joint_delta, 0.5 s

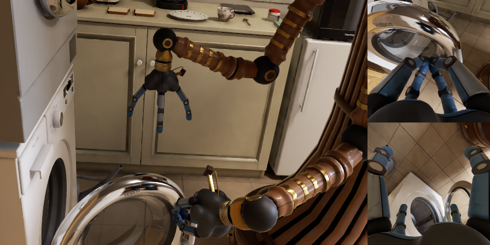R joints 2 14 -14 97 4 -111 -77, 622 -148 663, 0 0 -100, 0 100 0, 195, tips 0 -110 179, 109 0 179, 0 109 179, -109 0 179. L joints 20 -7 15 92 59 -82 35, 559 309 582, 56 -62 -55, -40 -78 48, 3, tips 0 12 180, 11 1 180, 0 -11 180, -11 1 181. Torso joints 281. Camera 667 1180 1308, -9 -89 -45, -99 6 9

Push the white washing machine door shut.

L493493489506500515509497t500495497i493500496m501507496r507501496
